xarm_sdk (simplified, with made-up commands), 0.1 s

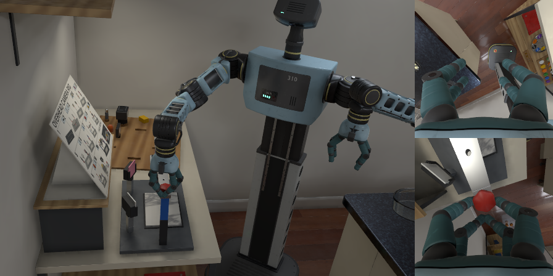R 635 -178 253, 0 1 -100, -33 95 1, 30, tips 19 -22 130, 19 24 131, -19 7 131, -19 -3 131. L 361 301 400, 0 0 -100, 0 -100 0, 60, tips 19 38 131, 19 -38 131, -19 -37 131, -19 38 131. Base. Camera 1510 353 978, -81 -37 -46, -46 89 9
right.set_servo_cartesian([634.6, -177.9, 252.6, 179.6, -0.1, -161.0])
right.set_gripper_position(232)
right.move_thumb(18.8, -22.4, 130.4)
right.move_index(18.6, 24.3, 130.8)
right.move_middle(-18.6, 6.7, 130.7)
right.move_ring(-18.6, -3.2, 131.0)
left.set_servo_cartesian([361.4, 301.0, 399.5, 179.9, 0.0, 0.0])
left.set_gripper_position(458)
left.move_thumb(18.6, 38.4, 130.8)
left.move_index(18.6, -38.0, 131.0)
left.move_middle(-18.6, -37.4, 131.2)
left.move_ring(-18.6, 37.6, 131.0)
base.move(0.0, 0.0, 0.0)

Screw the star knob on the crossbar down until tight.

right.set_servo_cartesian([635.3, -181.9, 253.9, 179.7, -0.1, -173.5])
right.set_gripper_position(120)
right.move_thumb(18.1, -3.6, 124.0)
right.move_index(17.6, -5.6, 117.8)
right.move_middle(-18.6, -19.6, 114.2)
right.move_ring(-18.6, 24.7, 112.5)
left.set_servo_cartesian([361.2, 301.0, 399.6, 179.9, 0.0, 0.0])
left.set_gripper_position(459)
left.move_thumb(18.6, 38.7, 130.8)
left.move_index(18.6, -37.3, 130.5)
left.move_middle(-18.6, -37.7, 131.2)
left.move_ring(-18.6, 38.0, 131.0)
